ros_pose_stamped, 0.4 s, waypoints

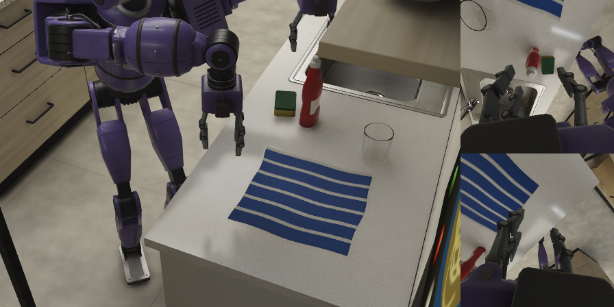R 613 73 189, -1 0 -100, -33 -94 1, 64. L 416 409 272, 0 0 -100, -29 -96 0, 86. Camera 1619 -305 1068, -71 28 -65, 37 93 0
right_pose: {position: {x: 0.6134, y: 0.0735, z: 0.1890}, orientation: {x: 0.986, y: -0.168, z: -0.004, w: 0.003}}
right_gripper: {position: 0.0639}
left_pose: {position: {x: 0.4156, y: 0.4091, z: 0.2719}, orientation: {x: -0.989, y: 0.148, z: 0.000, w: 0.001}}
left_gripper: {position: 0.0860}

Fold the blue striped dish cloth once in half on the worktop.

right_pose: {position: {x: 0.6614, y: 0.0899, z: 0.1089}, orientation: {x: 0.950, y: -0.312, z: 0.003, w: 0.000}}
right_gripper: {position: 0.0379}
left_pose: {position: {x: 0.4665, y: 0.3297, z: 0.2415}, orientation: {x: -0.963, y: 0.269, z: -0.002, w: 0.001}}
left_gripper: {position: 0.0380}
